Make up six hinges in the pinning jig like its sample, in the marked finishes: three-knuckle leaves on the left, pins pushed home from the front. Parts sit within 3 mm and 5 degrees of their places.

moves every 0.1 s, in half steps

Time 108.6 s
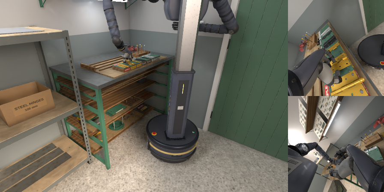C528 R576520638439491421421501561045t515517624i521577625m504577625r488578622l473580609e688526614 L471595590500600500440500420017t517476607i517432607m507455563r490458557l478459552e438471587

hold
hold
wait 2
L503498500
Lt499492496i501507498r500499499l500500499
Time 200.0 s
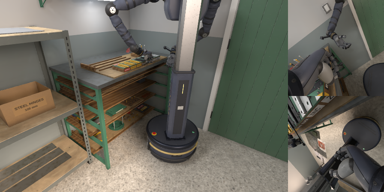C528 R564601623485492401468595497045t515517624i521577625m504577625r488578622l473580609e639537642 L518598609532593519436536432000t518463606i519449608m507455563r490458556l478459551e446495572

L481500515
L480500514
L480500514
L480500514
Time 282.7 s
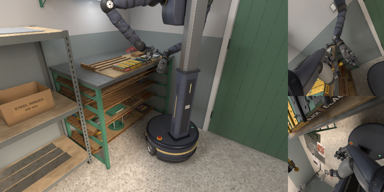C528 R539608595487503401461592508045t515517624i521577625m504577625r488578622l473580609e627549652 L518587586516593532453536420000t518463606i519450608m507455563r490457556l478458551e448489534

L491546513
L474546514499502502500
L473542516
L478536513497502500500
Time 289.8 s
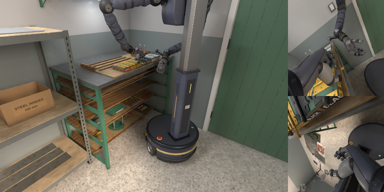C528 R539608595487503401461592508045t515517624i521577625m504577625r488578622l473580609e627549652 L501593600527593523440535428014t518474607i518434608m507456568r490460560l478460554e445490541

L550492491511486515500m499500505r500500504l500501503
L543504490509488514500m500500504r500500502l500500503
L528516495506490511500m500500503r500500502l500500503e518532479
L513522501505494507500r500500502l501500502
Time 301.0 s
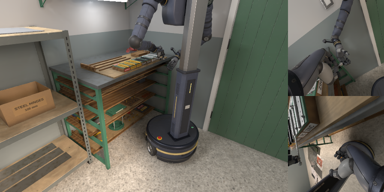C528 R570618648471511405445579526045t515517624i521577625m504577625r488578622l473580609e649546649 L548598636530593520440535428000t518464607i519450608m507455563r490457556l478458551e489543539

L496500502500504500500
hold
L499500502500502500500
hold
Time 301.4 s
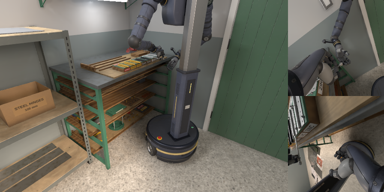C528 R570618648471511405445579526045t515517624i521577625m504577625r488578622l473580609e649546649 L548598636531593519439535429000t518464607i519450608m507455563r490457556l478458551e487543540

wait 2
L498500499502500501500
L498502499503500503500
L499502502
L497500503
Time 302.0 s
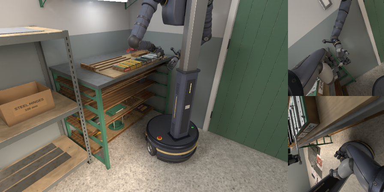C528 R570618648471511405445579526045t515517624i521577625m504577625r488578622l473580609e649546649 L547598636530593520438535430000t518464607i519450608m507455563r490457556l478458551e487543540

L496500505
L493500505
L493500505
L490500505
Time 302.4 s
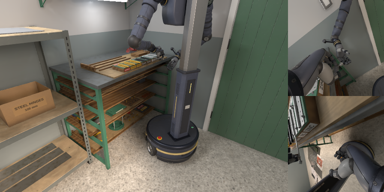C528 R570618648471511405445579526045t515517624i521577625m504577625r488578622l473580609e649546649 L547598637530593520438535430000t519464607i519450608m507455563r490457556l478458551e487543541

hold
hold
hold
L497498503
L500498500
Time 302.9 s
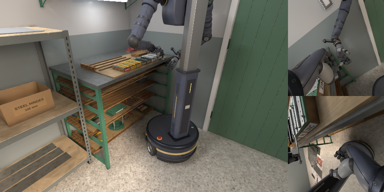C528 R570618648471511405445579526045t515517624i521577625m504577625r488578622l473580609e649546649 L547598637530593520438535430000t520464607i519450608m507455563r490457556l478458551e486543541

L503500497
L505500497
L505500497
hold
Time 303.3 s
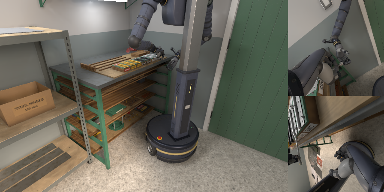C528 R570618648471511405445579526045t515517624i521577625m504577625r488578622l473580609e649546649 L547598636530593520438535430000t520464607i519450608m507455563r490457556l478458551e487543540

Lt498491495
hold
hold
L500498503
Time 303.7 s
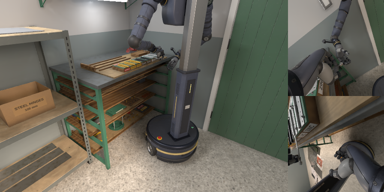C528 R570618648471511405445579526045t515517624i521577625m504577625r488578622l473580609e649546649 L547598636530593520438535430000t519464607i519450608m507455563r490457556l478458551e487543540

L502498504502500501500
L502498504
L502500504500498500500
L500500503
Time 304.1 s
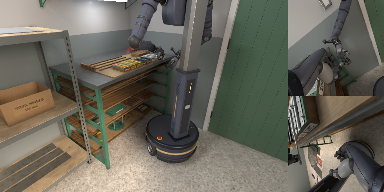C528 R570618648471511405445579526045t515517624i521577625m504577625r488578622l473580609e649546649 L548598637529593521438535430000t519464607i519450608m507455563r490457556l478458551e488544540

hold
hold
L500500500498498499500
L502500501497496497500
hold
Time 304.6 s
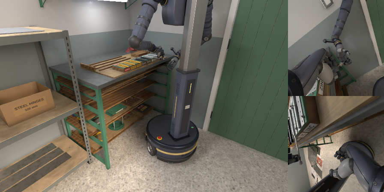C528 R570618648471511405445579526045t515517624i521577625m504577625r488578622l473580609e649546649 L548598637530593520440535428000t519464607i519450608m507455563r490457556l478458551e489544540

L500498500
L499498502
L497500503
L496500502
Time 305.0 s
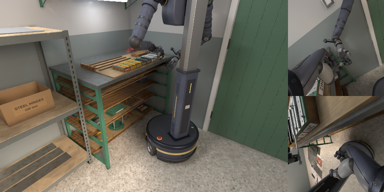C528 R570618648471511405445579526045t515517624i521577625m504577625r488578622l473580609e649546649 L547598638530593520440535428000t519464607i519450608m507455563r490457556l478458551e489544540

L496500502
L495500503
L495500503
L497500503
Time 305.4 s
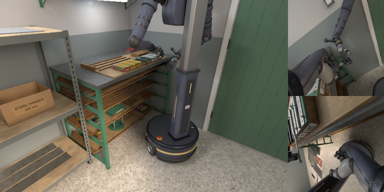C528 R570618648471511405445579526045t515517624i521577625m504577625r488578622l473580609e649546649 L546598638530593520440535428000t519464607i519450608m507455563r490457556l478458551e488544541

hold
hold
hold
L497500503
L493500505
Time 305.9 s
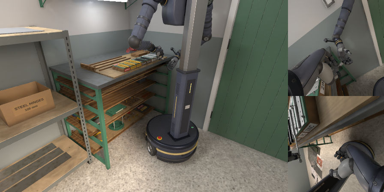C528 R570618648471511405445579526045t515517624i521577625m504577625r488578622l473580609e649546649 L546598639530593520440535428000t519464607i519450608m507455563r490457556l478458551e488544541

L489500506
L488498508
L488498508
L488500508
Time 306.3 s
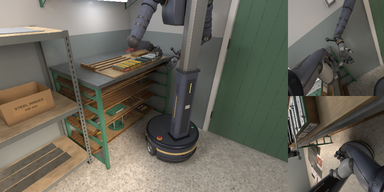C528 R570618648471511405445579526045t515517624i521577625m504577625r488578622l473580609e649546649 L544598640530593520440535428000t519464607i519450608m507455563r490457556l478458551e486544543

L485500511
L482500514
L481500513
L480500514
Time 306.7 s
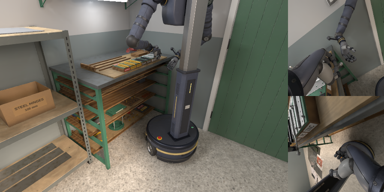C528 R570618648471511405445579526045t515517624i521577625m504577625r488578622l473580609e649546649 L540598643530593520440535428000t519464607i519450608m507455563r490457556l478458551e483543545

L480500514
L474498520
L472498523t498491494
L475500523
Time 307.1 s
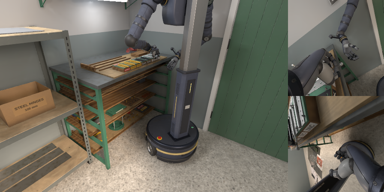C528 R570618648471511405445579526045t515517624i521577625m504577625r488578622l473580609e649546649 L536598645530593520440535428000t519464607i519450608m507455563r490457556l478458551e480543548

L481500518
L488500514
hold
L496500507
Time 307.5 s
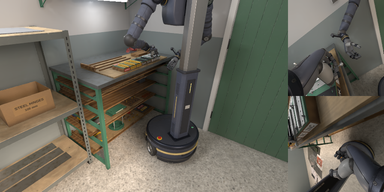C528 R570618648471511405445579526045t515517624i521577625m504577625r488578622l473580609e649546649 L533598647530593520440535428000t519464606i519450608m507455563r490457556l478458551e479542549

hold
hold
Lt498493496i501506496
Lt499497499i500502499
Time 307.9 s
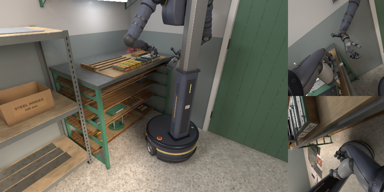C528 R570618648471511405445579526045t515517624i521577625m504577625r488578622l473580609e649546649 L533598647530593520440535428000t519464606i520450608m507455563r490457556l478458551e479542549

L498498506t500501500i500499500
L499496504t500502500i499498500
L499490502t500504500i499496501
L500484497502500501500t500505501i499495501
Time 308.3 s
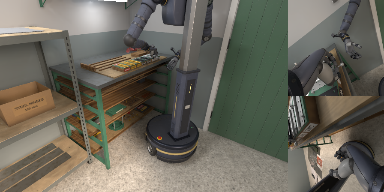C528 R570618648471511405445579526045t515517624i521577625m504577625r488578622l473580609e649546649 L532597648530593520440535428000t519467607i519448608m507455563r490457556l478458551e479542549

L514478496503496505500t499511500i498485500m500502503r500502504l500501504
L532474496506492508500t498509499i498486499m500501504l500501503
L551480494508490512500t499503499m500501509r500502507l501502506e570522466
L556492491511488515500t499498500m500501507l500500503e592524458
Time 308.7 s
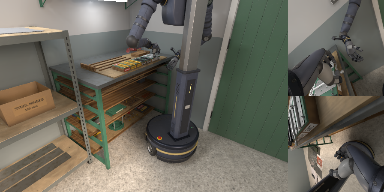C528 R570618648471511405445579526045t515517624i521577625m504577625r488578622l473580609e649546649 L538592647523594526442534426017t517477606i517434607m507456568r490459560l478460554e486545545

L543506493509488514500t500497500m500500506r500500504l500500503
L525518495506492508500r500500502l500500502
L507524501m500499502r500500502
L496524505500500503500
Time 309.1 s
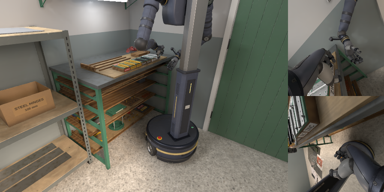C528 R570618648471511405445579526045t515517624i521577625m504577625r488578622l473580609e648546649 L545595646515594531444534425014t517474606i517433607m507457574r490459564l478460558e498547540

L486514509r500500502l500500501
L484506512500500500500r500501501
L481502515
L478502516
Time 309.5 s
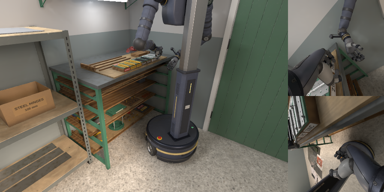C528 R570618648471511405445579526045t515517624i521577625m504577625r488578622l473580609e648546649 L541597649514594531444534425014t517474606i517433607m507456574r490460566l478460559e495547543

L477500517l501501501
L477500517
L484500512
L489500506
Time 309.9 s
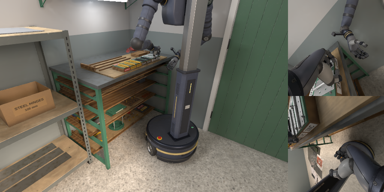C528 R570618648471511405445579526045t515517624i521577625m504577625r488578622l473580609e648546649 L537597652515594531444534425015t519474606i517433607m507456574r490460566l479461560e492547546

Lt498500500
hold
Lt497500500
Lt496500500
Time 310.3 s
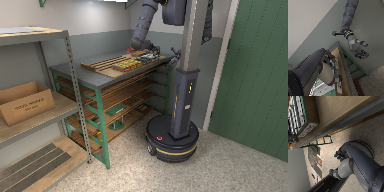C528 R570618648471511405445579526045t515517624i521577625m504577625r488578622l473580609e649546649 L536598652514594531444534424014t519473606i517433607m507456574r490460566l479461560e491547546

L497496503
L507478495
L516458488502504504500t495501500
L516454490507516522500
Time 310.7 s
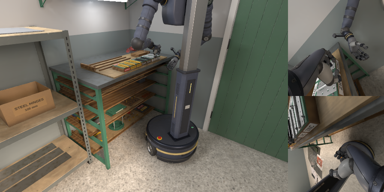C528 R570618648471511405445579526045t515517624i521577625m504577625r488578622l473580609e648546649 L538593651514594532443534425014t516473606i517433607m507456574r490460566l479461560e493547544

L508458499514528542500t501500500
L500466506518536553500
L495472509518540558500e479502533
L489474512517542560500t501500500e477502538
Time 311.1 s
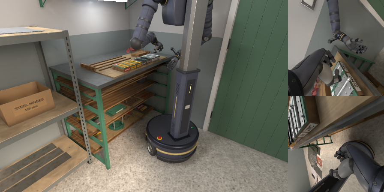C528 R570618648471511405445579526045t515517624i521577625m504577625r488578622l473580609e648546649 L538585652488589543417514446014t516473606i517433607m507456574r490460566l479461560e490547549

L485476514514540560500
L481478515513540562500
L479478518513540562500
L473480522511538560500
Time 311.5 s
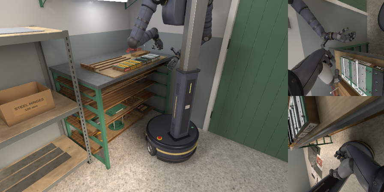C528 R570618648471511405445579526045t515517624i521577625m504577625r488578622l473580609e648546649 L533579657465572560407475474014t517473606i517433607m507456574r490460566l479461560e484547559

L470480525510538562500
L469482526508538563500
L468484528506538563500
L465486531504536565500
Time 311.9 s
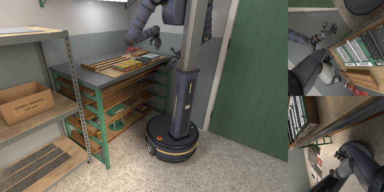C528 R570618648471511405445579526045t515517624i521577625m504577625r488578622l473580609e648546649 L525574663455547576425434497014t517473606i517433607m507456574r490460566l479461560e477545572

L463486534504534565500
L463488534501532565500
L461490535499532565500
L463492539499532565500
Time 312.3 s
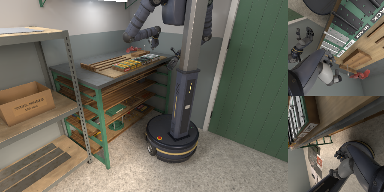C528 R570618648471511405445579526045t515517624i521577625m504577625r488578622l473580609e648546649 L517571671459524588468406510014t517473606i517433607m507456574r490460566l479461560e473541583

L463494539497530567500
L464498541496528568500e494486540
L464500541496526568500
L469504539493524568500
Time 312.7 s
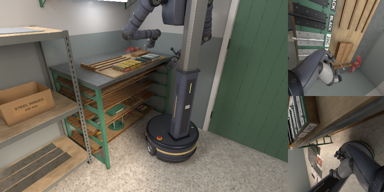C528 R570618648471511405445579526045t515517624i521577625m504577625r488578622l473580609e649546649 L509569680472507596523404514014t517473606i517433607m507456574r490460566l479461560e470537592

L473506540490522569500
L474510541490520569500
L477514541489520570500
L485520538488518572500
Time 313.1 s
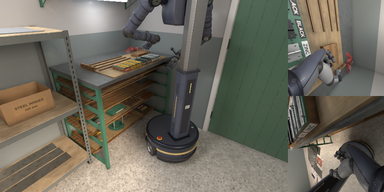C528 R570618648471511405445579526045t515517624i521577625m504577625r488578622l473580609e649546649 L504571690485503599571431512014t517473606i517433607m507456574r490460566l479461560e471534602

L491524537488514572500
L495530536486512570500
L501536535486512568500
L504542541487508558500
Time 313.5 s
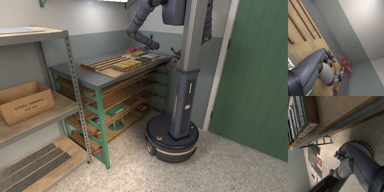C528 R570618648471511405445579526045t515517624i521577625m504577625r488578622l473580609e649546649 L503578698494507600598479508014t517473606i517433607m507456574r490460566l479461560e479534612

L504540546489504543500
L502528549494502522500
L499518547498502506500
L498508538
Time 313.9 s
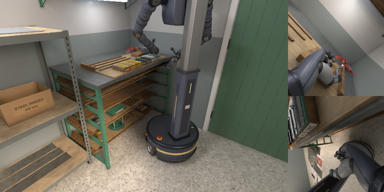C528 R570618648471511405445579526045t515517624i521577625m504577625r488578622l473580609e649546649 L504585709495510599600501505014t517473606i517433607m507456574r490460566l479461560e490535618

L498502527
L498500514
hold
hold
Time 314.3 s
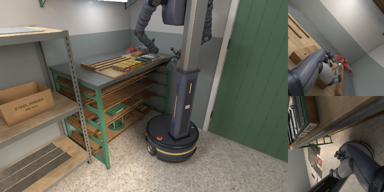C528 R570618648471511405445579526045t515517624i521577625m504577625r488578622l473580609e649546649 L504586713495511599600500505014t517473606i517433607m507456574r490460566l479461560e493535620

L503504497t501496500i501504500
L507506495t501495500
Li501505500
Li500505500
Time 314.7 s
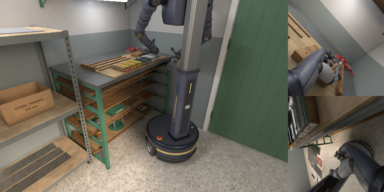C528 R570618648471511405445579526045t515517624i521577625m504577625r488578622l473580609e649546649 L505586712495511599600500505008t518469606i518437607m507456574r490460566l479461560e493535620

hold
Lt500499500i500505500
Lt500498500i501505500
Lt500497500
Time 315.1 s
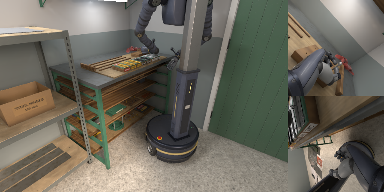C528 R570618648471511405445579526045t515517624i521577625m504577625r488578622l473580609e649546649 L505586712495511599600500505003t518467606i519443608m507456574r490460566l479461560e493535620

Lt500496500i501505500
Li500505500
Lt500497500
Lt500497500i500503500
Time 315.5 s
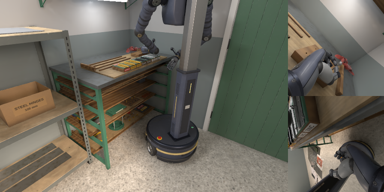C528 R570618648471511405445579526045t515517624i521577625m504577625r488578622l473580609e649546649 L505586712495511599600500505000t518464607i519447608m507456574r490460566l479461560e493535620

Lt500501499i500501499
L500494500t500498498i501503498m500500498r500499499l500500499
L500488500t500496497i501505497m500500497r500500497l500500497
L500480500t500494497i501506497m500500497l501500497
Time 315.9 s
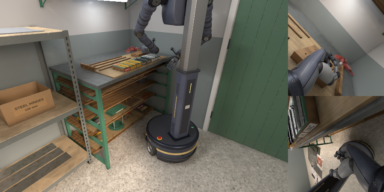C528 R570618648471511405445579526045t515517624i521577625m504577625r488578622l473580609e649546649 L505585712495511599600500505000t518464606i519448608m507456572r490460564l479461558e492535620

L500474500t500497498i500504498m500500497r500500497
L500468500m500500497r500500497l501499497
L500460500501500498500m500500497
L501452498502498491500i501503498m500500497r500500497
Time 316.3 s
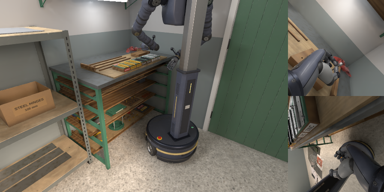C528 R570618648471511405445579526045t515517624i521577625m504577625r488578622l473580609e649546649 L505577712494511599600499506000t517464606i519449608m507456569r490460561l479460555e487532620

L505448494503494481500m500500497r500499497l500500498
L509462489505488461500
L513480485509484444500t501496499m500500497l500499498e491502489
L517490480512482438500t501495498i501505497m500499498r499499499
